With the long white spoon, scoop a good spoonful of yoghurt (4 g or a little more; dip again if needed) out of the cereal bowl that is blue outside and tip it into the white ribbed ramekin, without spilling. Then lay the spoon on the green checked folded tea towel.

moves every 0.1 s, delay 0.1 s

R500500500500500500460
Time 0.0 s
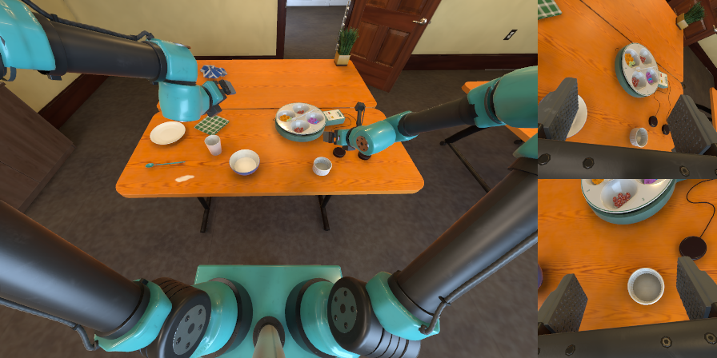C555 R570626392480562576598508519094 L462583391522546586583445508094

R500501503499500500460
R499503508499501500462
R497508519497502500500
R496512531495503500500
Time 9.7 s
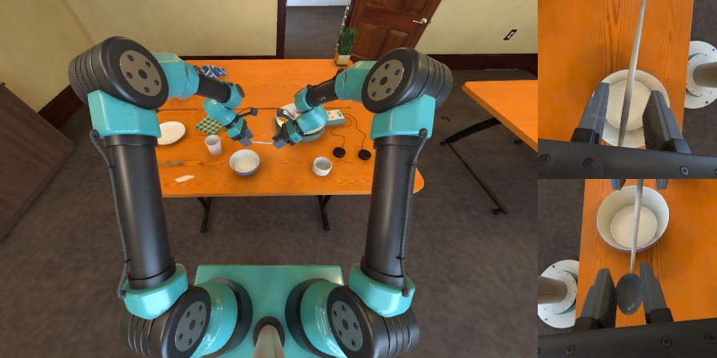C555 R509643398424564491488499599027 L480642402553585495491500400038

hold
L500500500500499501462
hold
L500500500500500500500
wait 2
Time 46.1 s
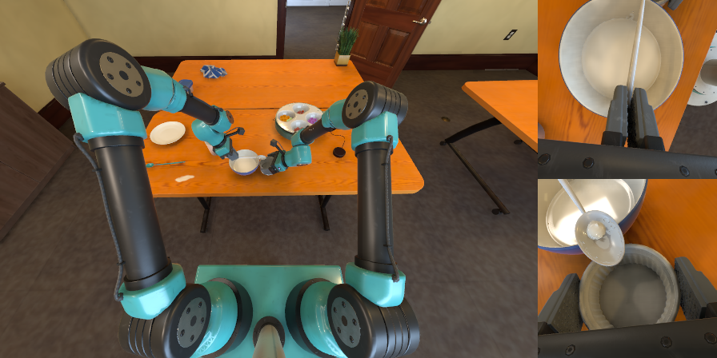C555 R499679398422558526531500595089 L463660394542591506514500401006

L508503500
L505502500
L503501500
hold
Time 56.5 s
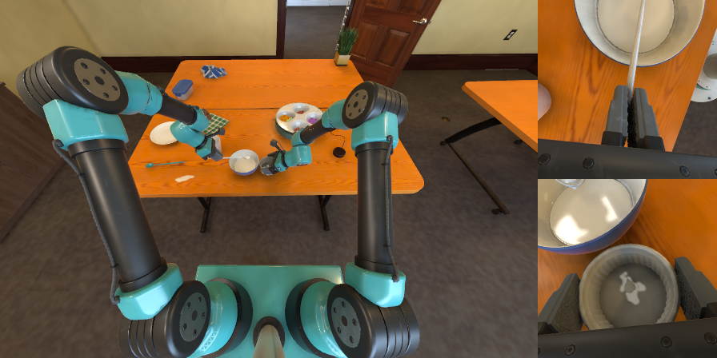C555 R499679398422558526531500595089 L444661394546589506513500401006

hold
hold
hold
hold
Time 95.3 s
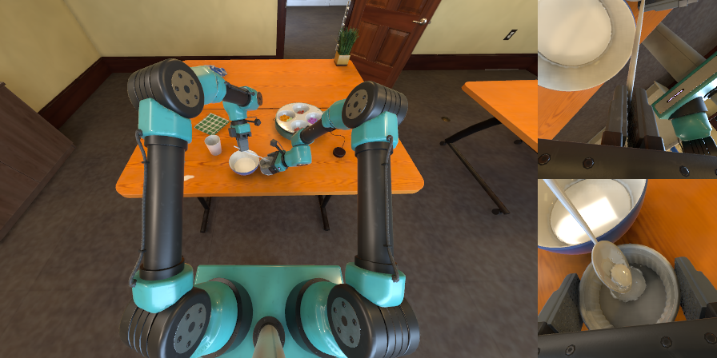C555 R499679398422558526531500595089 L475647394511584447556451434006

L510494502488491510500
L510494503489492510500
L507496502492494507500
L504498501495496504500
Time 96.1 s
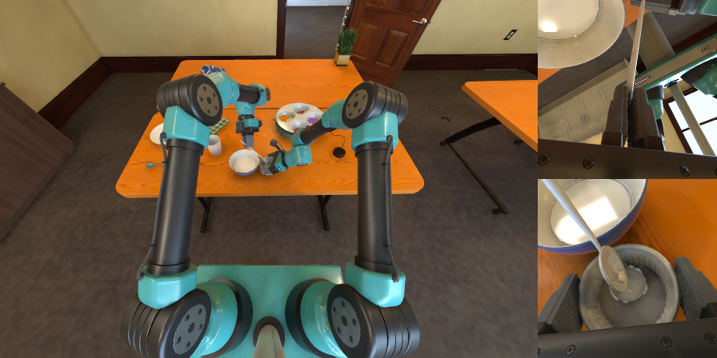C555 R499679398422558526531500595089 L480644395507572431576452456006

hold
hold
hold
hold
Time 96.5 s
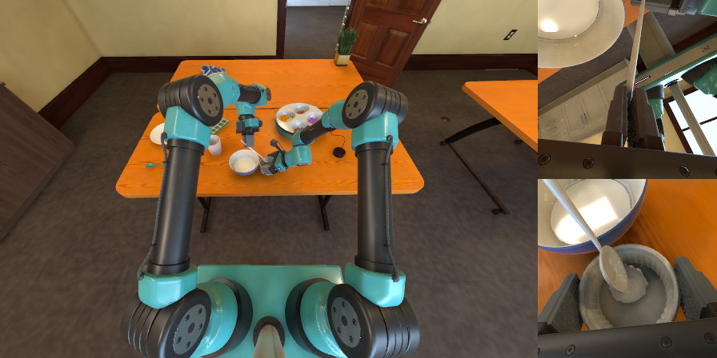C555 R499679398422558526531500595089 L480644395506572431576452456006

hold
hold
hold
hold
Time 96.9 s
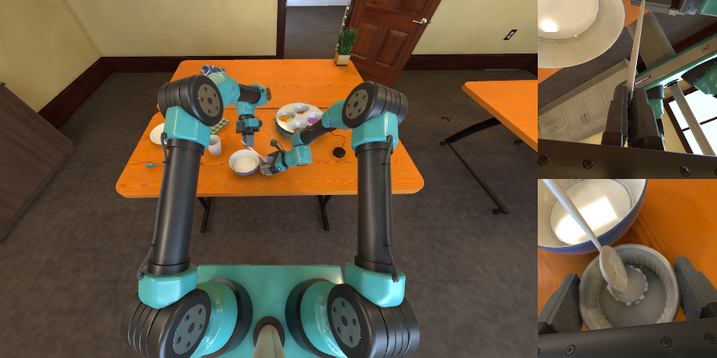C555 R499679398422558526531500595089 L480644395506572431576452456006

hold
L497499500501501498500
L493498500503503497500
L487495501506505495500
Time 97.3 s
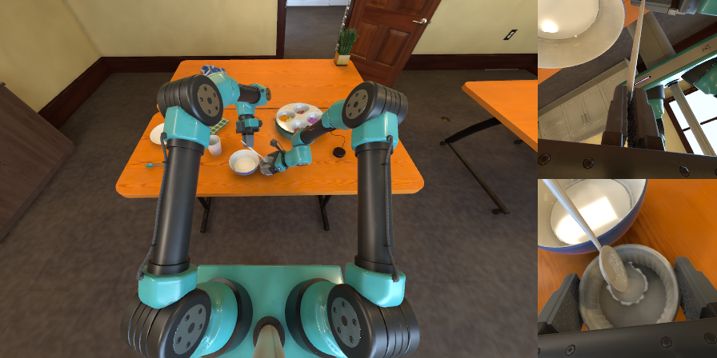C555 R499679398422558526531500595089 L480644395507572431575451456006

L482493502509508492500
L476491503512510489500
R501499500 L475493503515510487500
R504498500 L476497504517507486500
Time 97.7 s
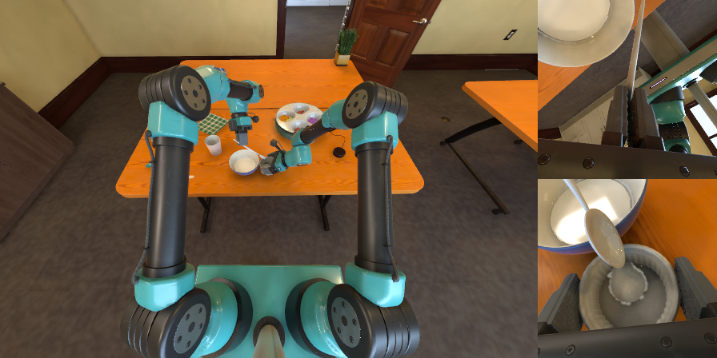C555 R499679398422558526531500595089 L472641396508580440563450441006

R508496500 L478500505518504485500
R513496500 L479503507519500485500
R518496499 L480505508521498486500
R524497499 L480505509523496487500
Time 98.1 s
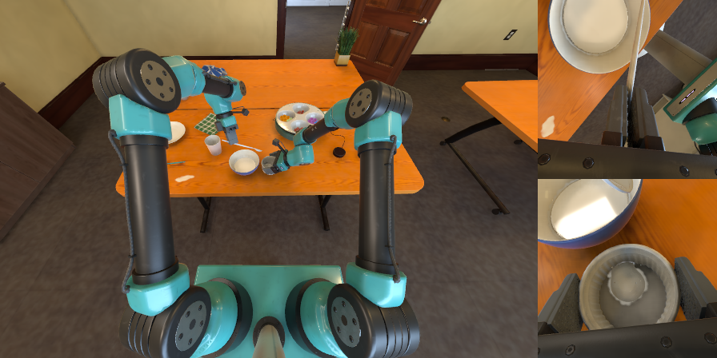C555 R502678398422558526532500595089 L462641398523590462548455425006

R528497500 L481504510523495487500
R529499500500501500500 L485504513522493487500
R529500500 L490504517521491487500
R530500500 L492504520520489488500
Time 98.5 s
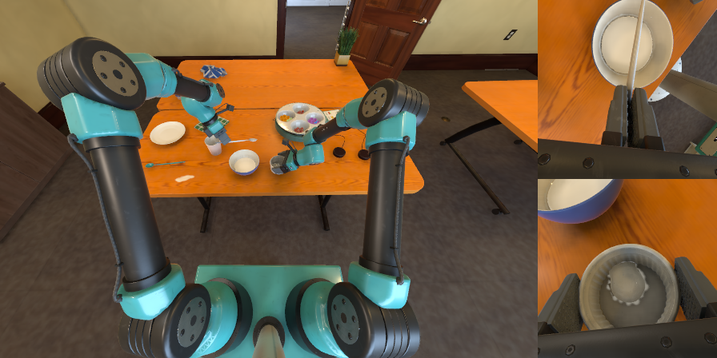C555 R513677398423558526532500595089 L455643403543590495547473416006

R530500500 L492505522519487489500
R530500500500501500500 L487504524519484492500
R529499500 L481504525517482495500
R530499499 L477504527514480497500
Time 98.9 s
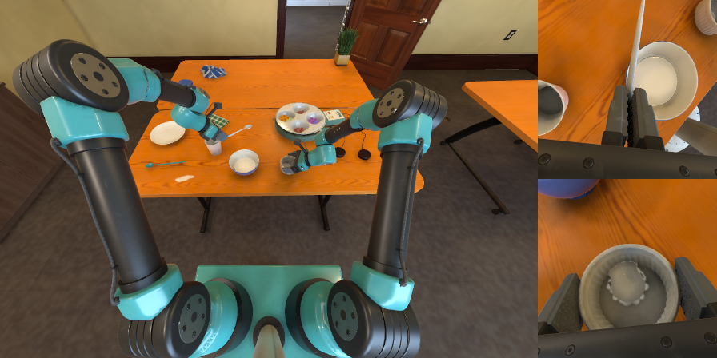C555 R526677398423557527533500594089 L450645412554579529560489420006

R529500499 L475505531512479499500
R530500500 L474504536509477500500
R530500500500501500500 L475503539506476499500
R529499500 L480501537505477498500
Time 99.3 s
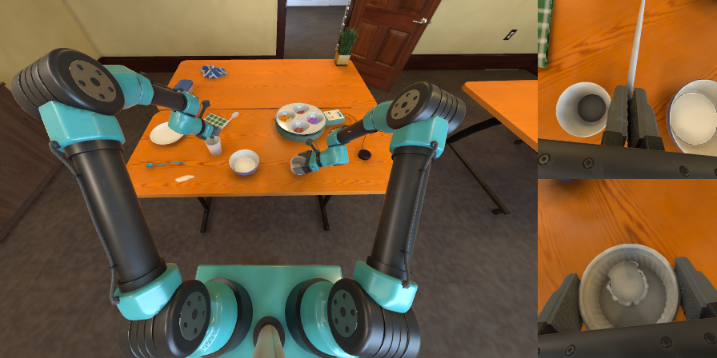C555 R539677397423557527533500594089 L439647426541570558581500442006

R529499500 L484500533505479498500
R529500500 L488500527504483498500
R530501500500501500500 L489500523505486499500
R527501500 L484501520505488501500
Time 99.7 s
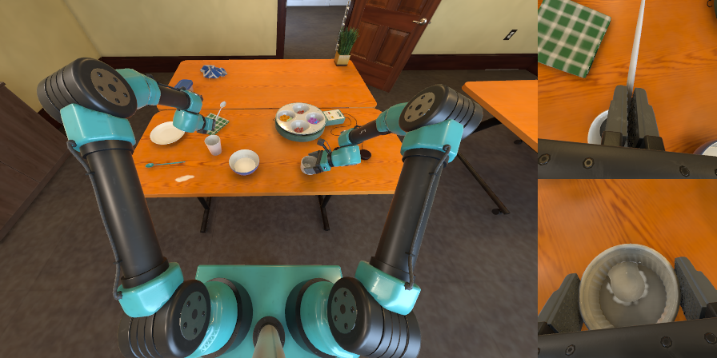C555 R552677397423557528534500594089 L431647440523565573595501469006

R522500500 L478503519505489503500
R515500500 L481503513503492503500
R507501500 L490502507502495502500
R504501500 L493500506501496502500
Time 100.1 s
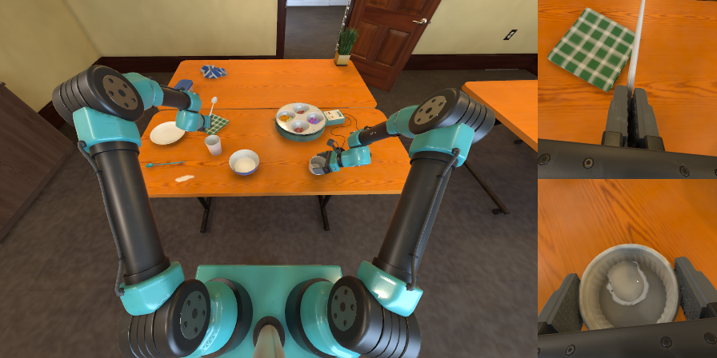C555 R562678397423557528535500594089 L424648447510560579599505484006

R503501500 L494501506501497501500
R503500500 L493501505500497501500
R503501499 L493501505500497501500
R504501499 L493501505500497501500
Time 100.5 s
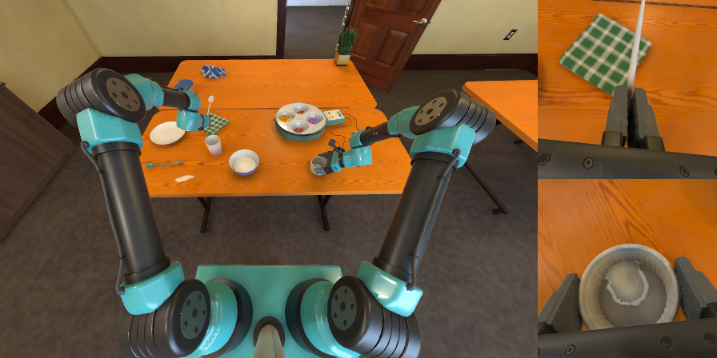C555 R563678397423558528535500594089 L421648449504559581599507490006

R505501500 L493503506499495502500
R506501500 L492505507498492502500
R506502500 L493507507496491501500
R504501500 L495508506494492500500
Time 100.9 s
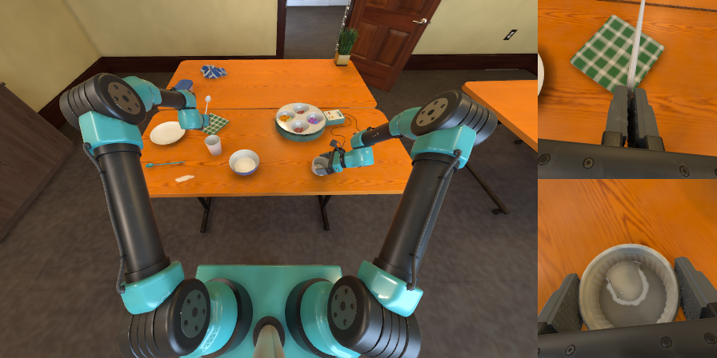C555 R565679397423558528535500594089 L418650451496560580600510498006

R502500500 L498508506493493499500
R501500500 L500507506492494498500
L502506506491495497500
L504504507491497496500
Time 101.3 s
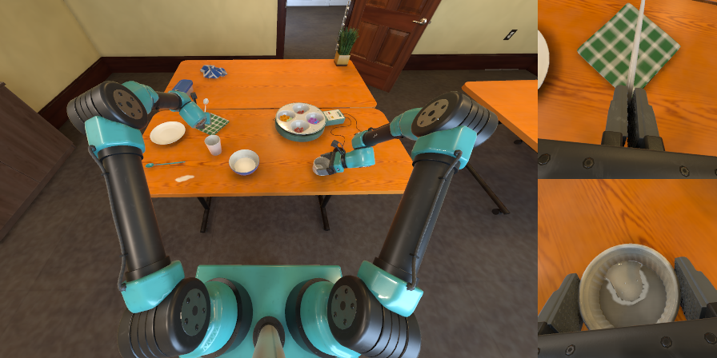C555 R566679397423558528535500594089 L416653454487568572599509509006

L505503509491498494500
L504507511492499493500
L503512512493498494500
L500517514494495497500
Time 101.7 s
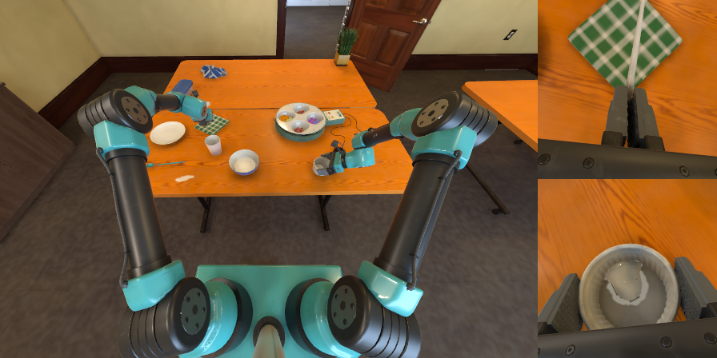C555 R566679397423558528535500594089 L418656458491578562599503512006

L498520515495494498500
L498520513496494499500
L497516510497495500500
L499511507498496500500
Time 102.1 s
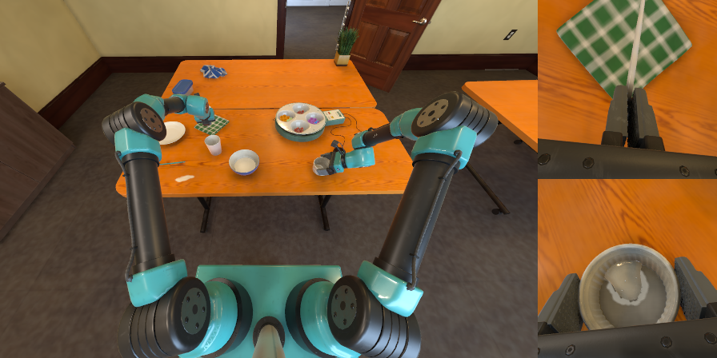C555 R566679397423558528535500594089 L418663464489583554598500519006

L499506504
hold
hold
L500500500
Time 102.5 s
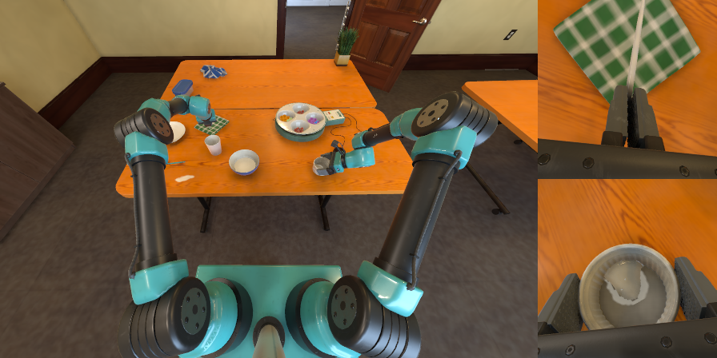C555 R566679397423558528535500594089 L417667466488584552597500523006

hold
hold
hold
hold
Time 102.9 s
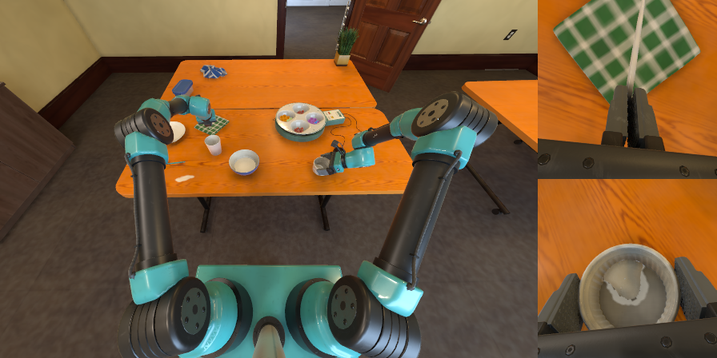C555 R566679397423558528535500594089 L417667466488584552597500523006

R500499500500500500514 L499504502
R500500500 L498508505
L497514509500499500500
L497518512
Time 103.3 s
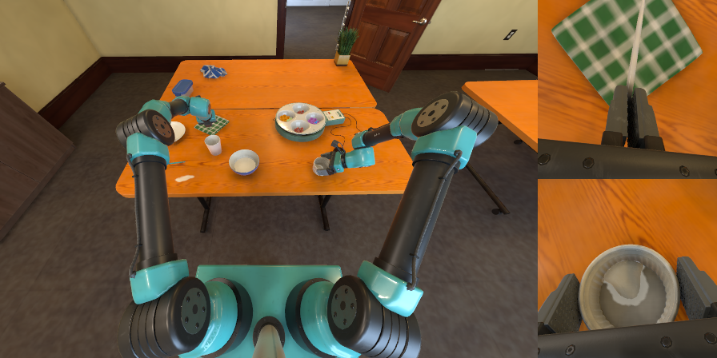C555 R566679397423558528535500594094 L417668467488584552597500523006

R502499500 L497520512
R505498498 L497517509
R511496496 L499513506
R517493494 L500510503
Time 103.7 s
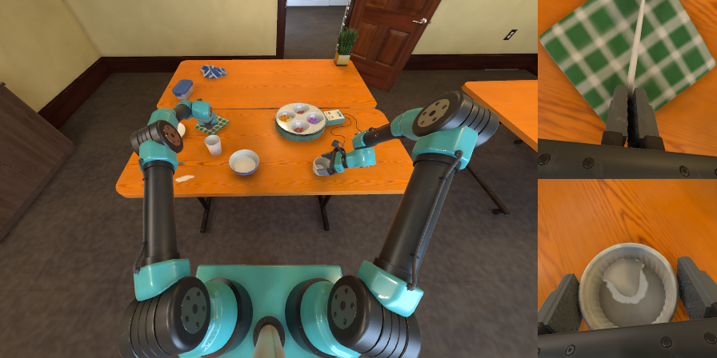C555 R567679397423558528535500594094 L416676471487584552597500523006

R520488493499501499500 L500507501
R520481493499501498500 L499504501
R521470493498502495500
R521461492497503493500
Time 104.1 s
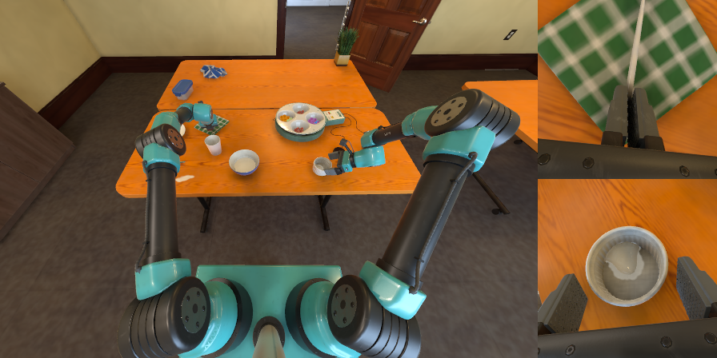C555 R575674394424559529536500593094 L416679473487584553597500523006

R520456493497503492500 L500502499
R519458494497503493500
R515467495498502494500
R510479496498501496500
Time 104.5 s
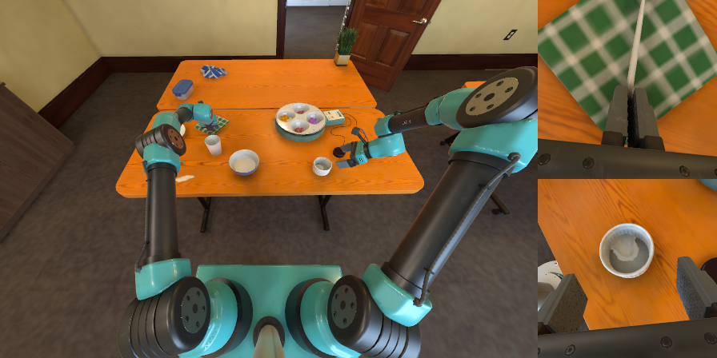C555 R584656391433568529540500592094 L415679473487584553597500523006

R505490499
hold
hold
hold
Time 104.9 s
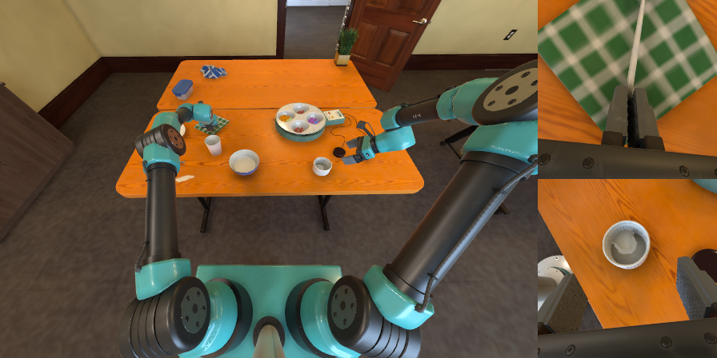C555 R587650390435571529541500591094 L415679473487584553597500523006

L500502499499500500540
L500502499499500500540
L500501500499500500540
L501501500500500500537
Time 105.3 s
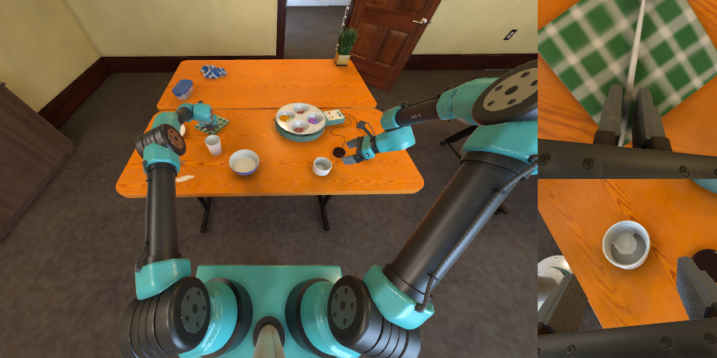C555 R587650390435571529541500591094 L415679472487584552597500523019

hold
hold
hold
hold
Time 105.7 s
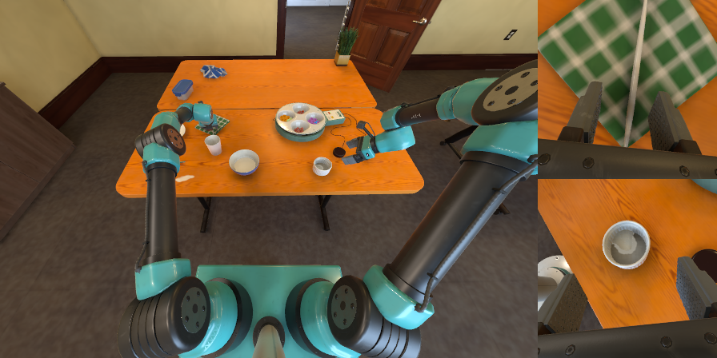C555 R587650390435571529541500591094 L415679472487584553597500523055

hold
hold
L500500501
hold
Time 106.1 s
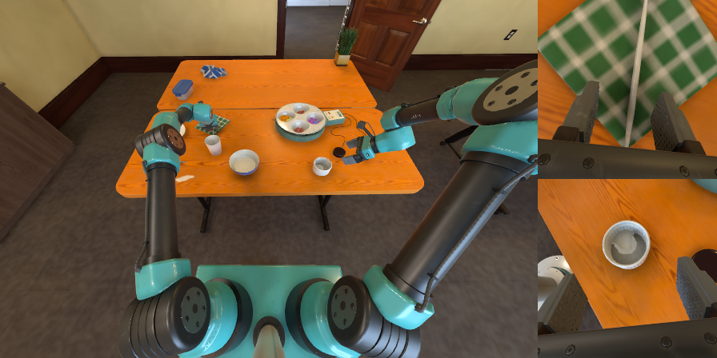C555 R587650390435571529541500591094 L416679472487584552597500523056

L500499500
L500497500
L500491499
L500484498
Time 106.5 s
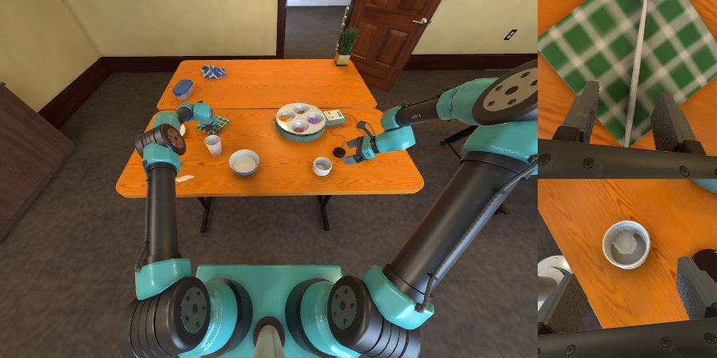C555 R587650390435571529541500591094 L416679472487584552597500523056

L501474496
L502467493502500500500
L503458489504500501500
L503454485504500501500
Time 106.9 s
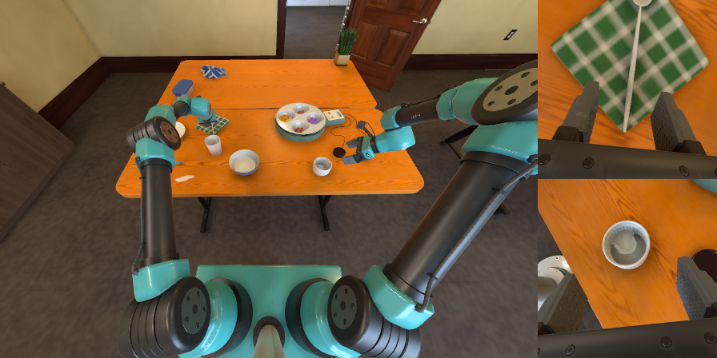C555 R587650390435571529541500591094 L416668470487583554597500524056

L504450484505500501500
L504451484505500501500
L504458486504500501500
L501471491503500501500
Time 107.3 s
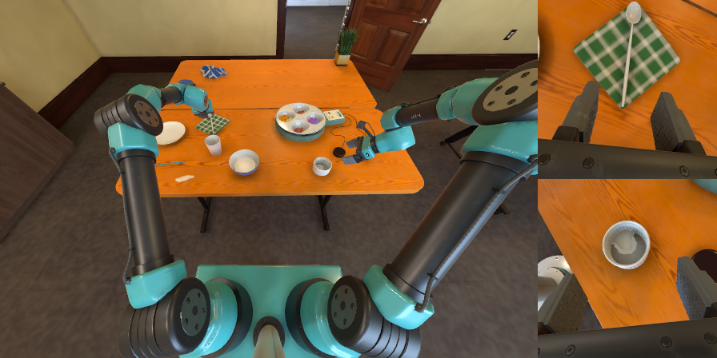C555 R587650390435570529541500591094 L418647464485579560597500524056

L501484495502500501500
L501494498
hold
hold
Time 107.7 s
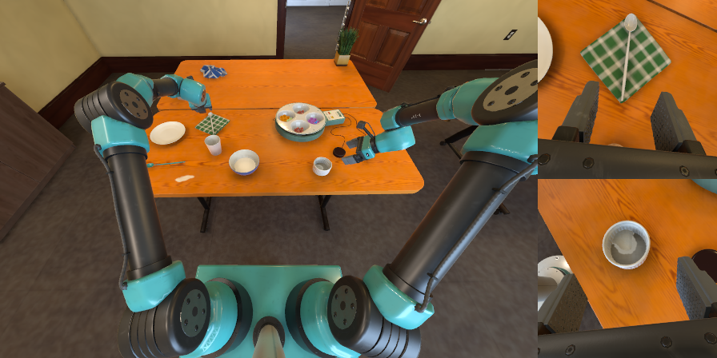C555 R587650390435571529541500591094 L418639461484576563597501524056

hold
hold
hold
hold
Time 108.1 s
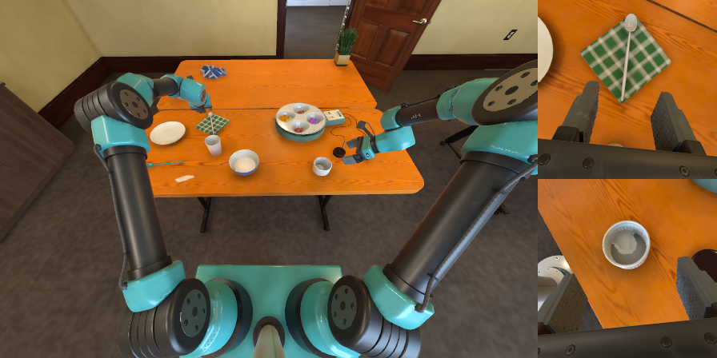C555 R587650390435571529541500591094 L418639461484577562597501524056

hold
hold
hold
hold
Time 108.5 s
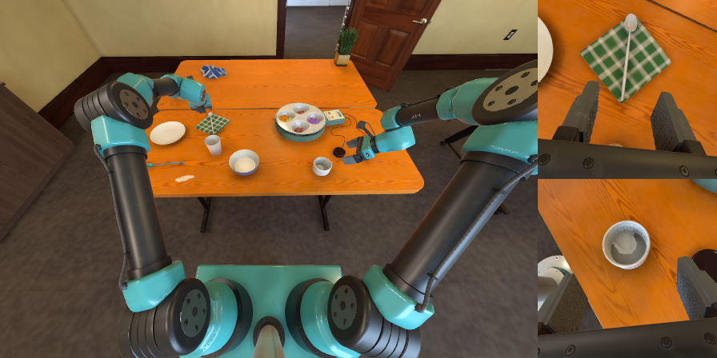C555 R587650390435571529541500591094 L418639461484577562597501524056

hold
hold
hold
hold
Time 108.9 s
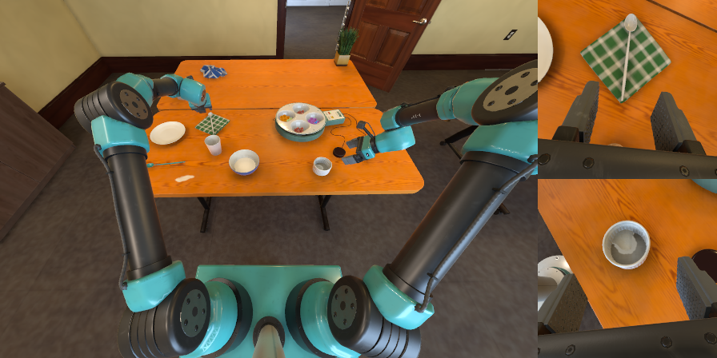C555 R587650390435571529541500591094 L418639461484577562597501524056

hold
hold
hold
hold
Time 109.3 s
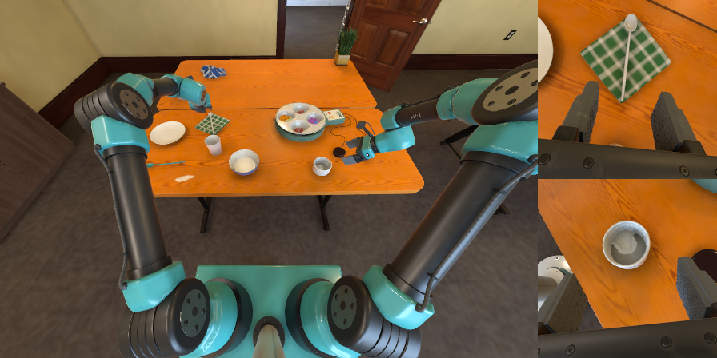C555 R587650390435571529541500591094 L418639461484577562597501524056

done
